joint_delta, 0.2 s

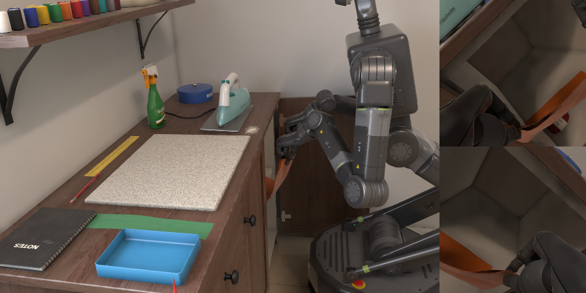R joints -17 17 -12 142 -13 -67 29, 345 -207 635, 18 -1 -98, 98 -10 18, 0, tips 14 39 125, 16 52 126, 6 45 63, -10 43 56, -22 42 50. L joints 13 21 -54 135 -17 -81 39, 347 24 648, 17 -5 -98, -94 31 -18, 0, tips 12 -39 125, 17 -51 125, 6 -45 63, -10 -43 56, -22 -42 51. Torso joints 145. Camera 197 1443 1301, 25 -89 -38, -97 -24 -7

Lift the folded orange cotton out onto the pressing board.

R477453521494499528451500t502521492i504481492m500500500r500500500l500500500 L499501500501500499500500t505478492i504520491m500500500r500500500l501501501
